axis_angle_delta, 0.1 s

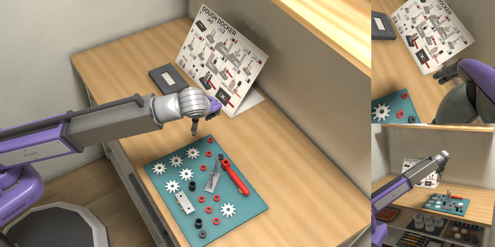R 608 -443 251, 0 0 -100, 95 31 0, 93, tips 15 -10 122, 24 103 119, 6 105 123, -9 31 78, -19 32 71. Base. Camera 29 -940 1172, 45 44 -78, 70 -71 0

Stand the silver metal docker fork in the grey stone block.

position: -0.5 -1.1 -0.1; rotation: 0.26 -0.14 0.96 0.5; thumb: 0.0 0.0 0.0; middle: -0.1 0.0 0.0; ring: 0.0 0.0 0.0; little: 0.1 0.0 0.0
